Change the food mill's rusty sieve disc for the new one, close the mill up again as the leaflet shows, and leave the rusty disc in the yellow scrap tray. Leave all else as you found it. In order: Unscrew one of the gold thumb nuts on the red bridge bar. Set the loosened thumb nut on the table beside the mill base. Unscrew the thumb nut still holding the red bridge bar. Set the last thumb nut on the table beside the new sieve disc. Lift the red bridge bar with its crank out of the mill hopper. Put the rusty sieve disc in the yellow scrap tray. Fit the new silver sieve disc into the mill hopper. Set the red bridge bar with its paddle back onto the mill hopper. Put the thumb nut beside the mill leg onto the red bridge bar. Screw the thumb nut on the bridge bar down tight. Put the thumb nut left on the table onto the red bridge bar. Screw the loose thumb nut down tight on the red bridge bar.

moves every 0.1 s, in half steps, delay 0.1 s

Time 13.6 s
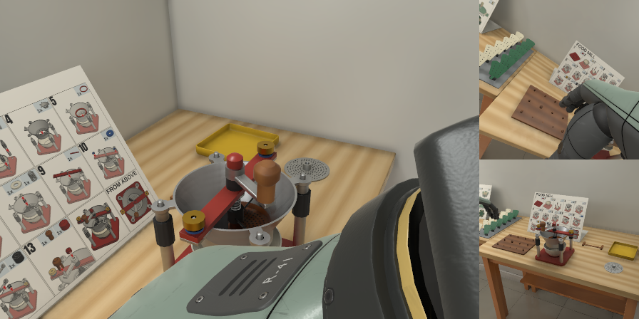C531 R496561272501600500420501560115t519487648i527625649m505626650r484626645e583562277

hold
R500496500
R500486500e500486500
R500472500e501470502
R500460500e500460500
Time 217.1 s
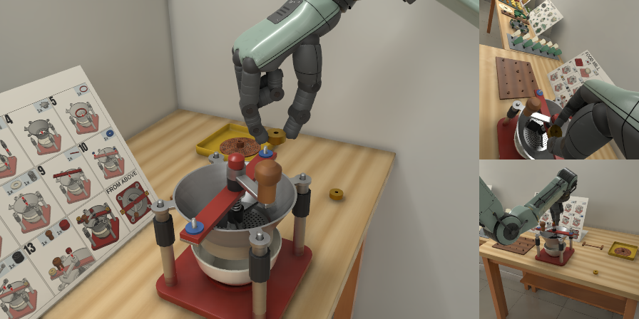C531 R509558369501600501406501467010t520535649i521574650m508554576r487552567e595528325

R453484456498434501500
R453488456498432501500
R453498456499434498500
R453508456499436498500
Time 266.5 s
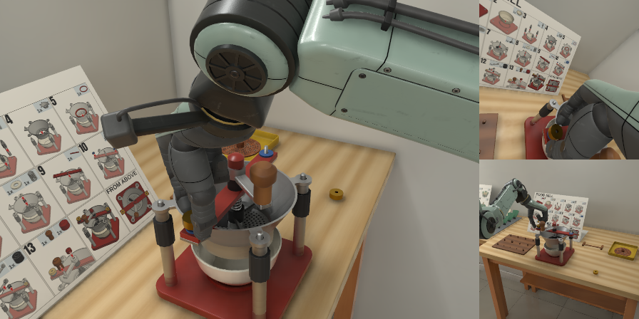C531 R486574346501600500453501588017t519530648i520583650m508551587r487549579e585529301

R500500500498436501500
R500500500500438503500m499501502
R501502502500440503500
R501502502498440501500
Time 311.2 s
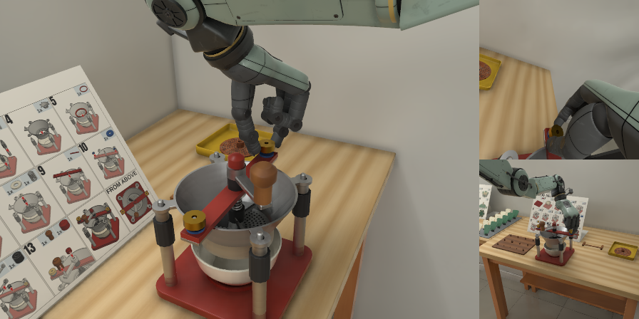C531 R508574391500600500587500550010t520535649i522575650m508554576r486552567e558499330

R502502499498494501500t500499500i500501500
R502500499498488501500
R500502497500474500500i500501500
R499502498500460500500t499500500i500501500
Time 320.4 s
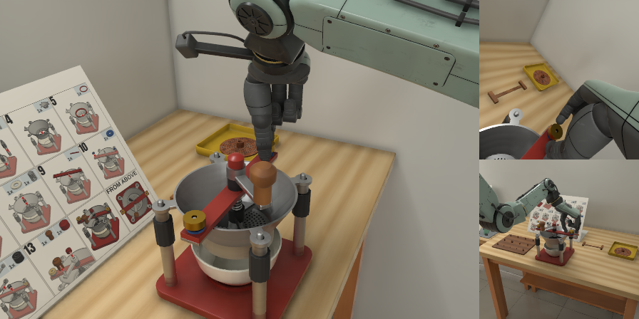C531 R509574390501600499510501600019t520529649i520583650m508552585r487548578e582524318

R500500500500430503500
R500500500500434503500m499500503r500500501
R500502500500438503500m499501502
R500502500500440503500
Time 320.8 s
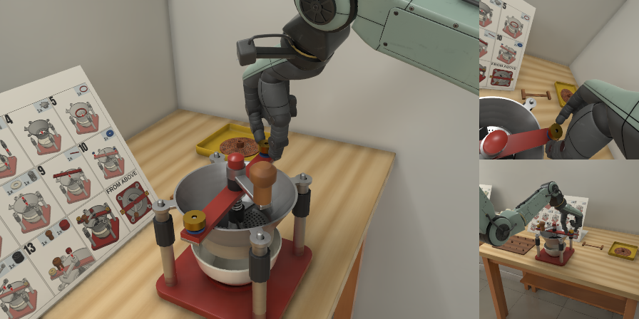C531 R509574390501600499458501591018t520530649i520583650m508552589r487548579e593530316

R498500501498440501500
R501500502498440501500
R501500502498440501500
R500500500498440501500
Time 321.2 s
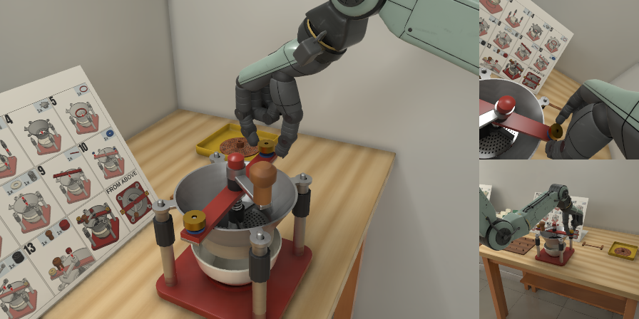C531 R509574391501600500422501562019t520530649i520583650m508552589r487548580e598531318

R498500501498440501500
R500500503498438501500
R501500502497436500500
R498500501497432500500
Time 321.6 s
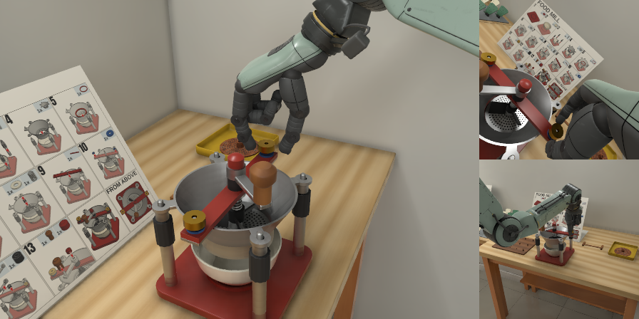C531 R509574391501600501402501519019t520530649i520583650m508552589r487548580e597529325

R498500501497430500500
R498500501497430500500
R500498500497430500500
R501498502497434500500
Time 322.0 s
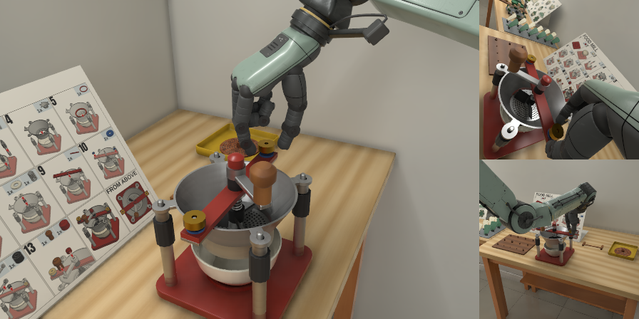C531 R509575391501600501406501466019t520530649i520583650m508552589r487548580e591520337

R501498502497442500500
R500498500499448498500
R499498498499454498500
R500498500499462498500
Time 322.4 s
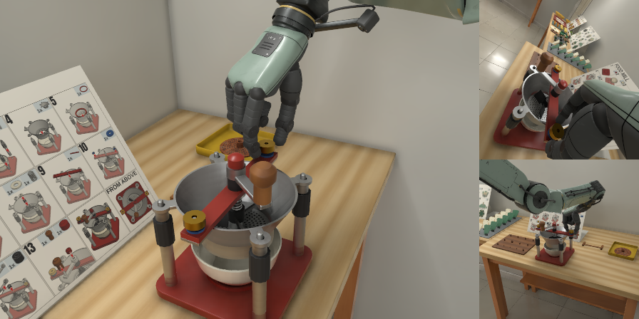C531 R509575391500600501430501429019t520530649i520583650m508552589r487548580e582507349

R500498500500468500500
R500498500500472500500
R502498499500480500500
R502498499500490500500
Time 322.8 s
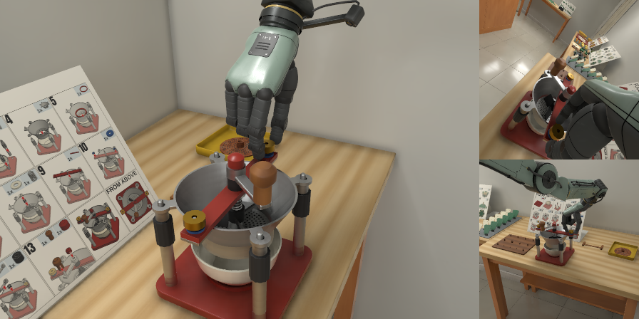C531 R509574391500600501448501414019t520530649i520583650m508552589r487548580e574493357

hold
hold
hold
Rt500503500i500495500
R500500500500502500500t500505500i500494500
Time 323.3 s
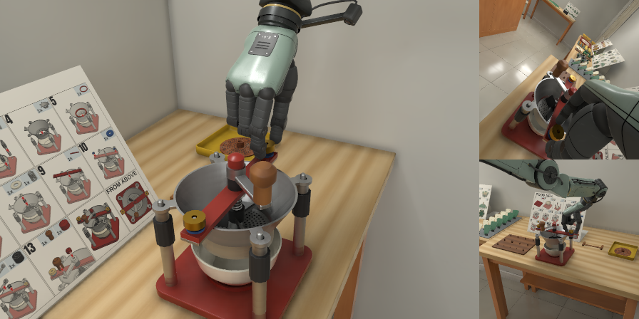C531 R509574391500600501451501413019t520530649i520583650m508552589r487548580e572490358

Ri501494500
R500498500500502500500t500504500i501493500
R498498501500506500500t500504500i500498499
R500500500500510500500
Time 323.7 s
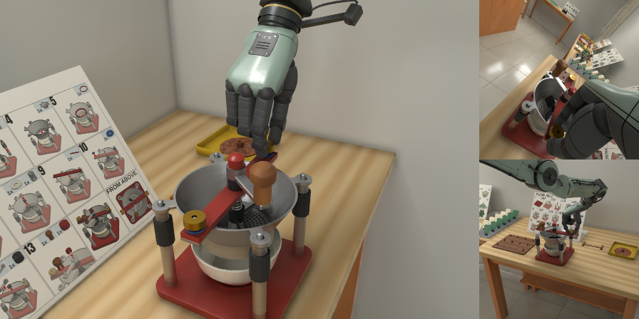C531 R509574391500600501450501414011t520534649i521577651m508552589r487548580e573491357

R500500500500520500500t500504499i501492498m500500499r500500499
R500500500500530500500t501509497i502486497m500500496r500500497
R500500500500538500500t501514496i502481495r500500496
R500500500500544500500i502483495m500500496
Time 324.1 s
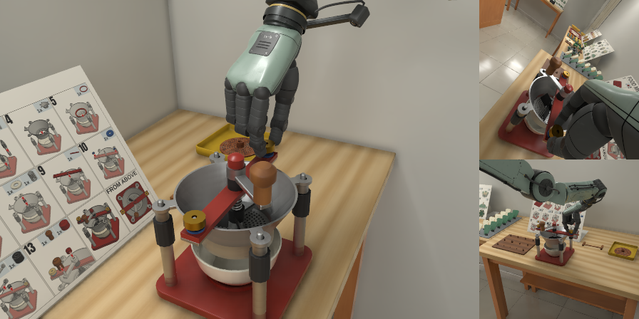C531 R509574391501600500437501422010t519536649i521576650m508553588r487548578e578501353

R501500502500550500500t501515496m500500496r500500497
R500500503500556500500t502515496r500500497
R500502503501564502500m500500496r500500497
R501502502501572502500m500500496r500501497
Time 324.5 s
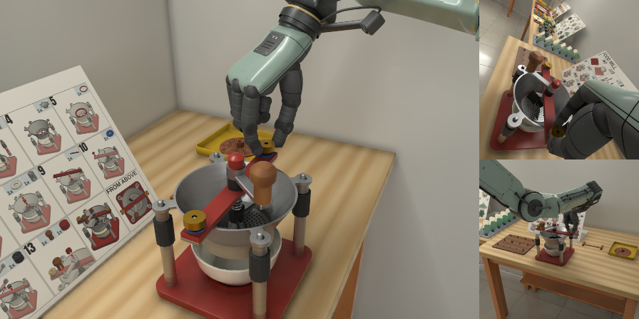C531 R509574391501600500413501451009t519536648i521575650m508553583r487548574e586514344

R501500502500574500500r500501497
R501502502502572499500m500500497r500501497
R501502502502568499500m500500497r500501497
R501502502501564502500
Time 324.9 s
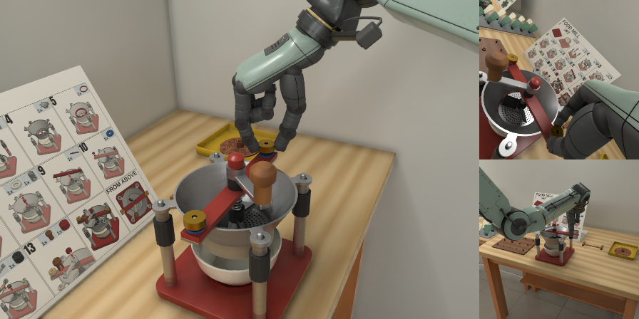C531 R509574391501600499400501505009t520536648i521575650m508553579r487549570e595526330

R501502502503562500500m500501498r500501498
R503502500502560499500
R501502502502560499500
R501502502502560499500
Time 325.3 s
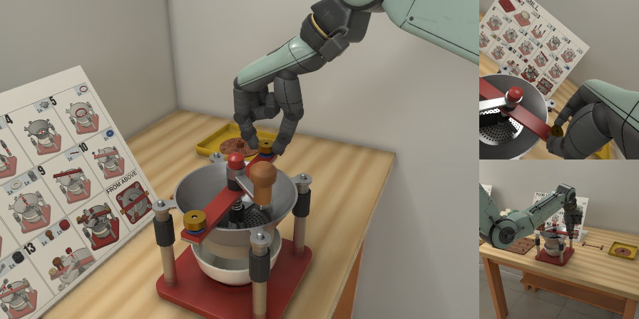C531 R509574391500600499414500551010t520536648i521575650m508554576r486551568e598530321

R503502500500560500500
R503502500500560500500
R503502500500560497500
R502502499500562497500
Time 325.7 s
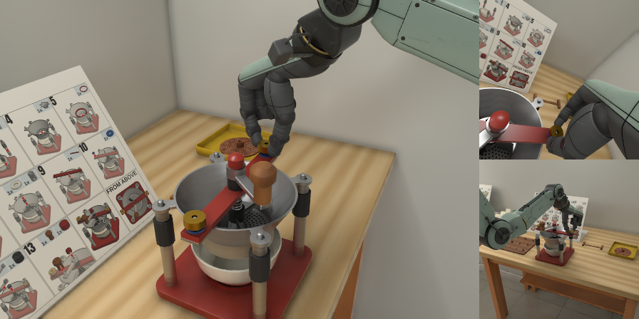C531 R508574391499600499446500584010t521536649i521575650m508554576r486551567e596531316

R502500499500564497500
R503500500499568498500
R503500500500572500500
R502500499500572497500t499515496r500501500
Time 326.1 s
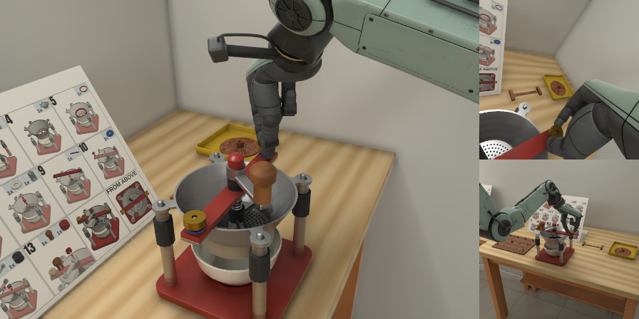C531 R508574391499600499493501600010t521536649i521575650m508554576r486551567e588528316

R502500499500574497500
R502500499499574498500
R502500499499568498500
R502500499499562498500
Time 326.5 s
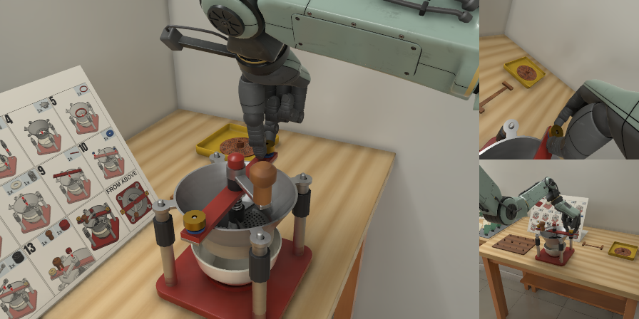C531 R508574391499600500548501588010t520536649i521575650m508554576r486552567e574518321

R502500499500556500500
R502500499500550500500
R502500499497542500500
R502500499497522500500
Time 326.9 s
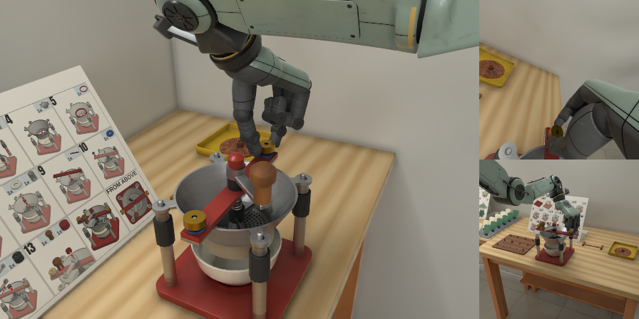C531 R508574391499600501581500559010t520535649i521575650m508554576r486552567e561505328

hold
hold
Rt500510497i501490497
R502500499500498500500t500502499i500498499
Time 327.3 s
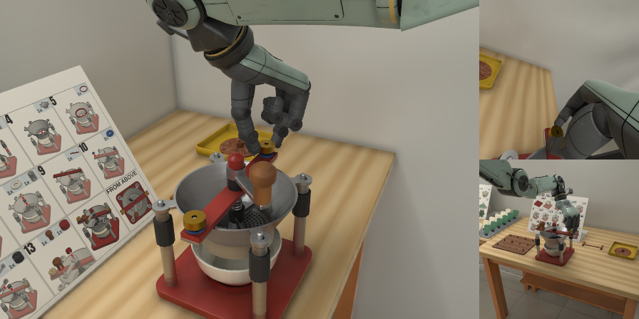C531 R508574391499600500586501550010t520535649i521575650m508554576r486552567e558500330

R502500499500494500500t500499500i500501500
R500500497500488500500
R500500497500474500500i500501500
R500500500500460500500t499500500i500501500
